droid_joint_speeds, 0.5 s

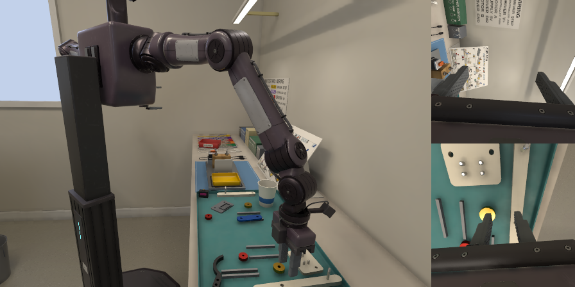R joints 58 93 -142 61 -7 30 -63, 75 -725 911, 0 1 -100, -53 -85 0, 35. L joints 27 104 -82 119 47 34 -13, 429 302 1241, 71 -71 0, 0 0 100, 110. Torso joints 932. Base. Camera -413 -919 1349, 72 65 -26, 67 -74 2

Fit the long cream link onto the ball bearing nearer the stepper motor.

[-0.72, -0.27, 0.11, -0.36, 0.74, 0.12, 0.79, 0.68, 0.00, 0.01, 0.00, 0.01, 0.00, 0.00, 0.00, 0.00, -0.003, 0.000, 0.000, 0.000]
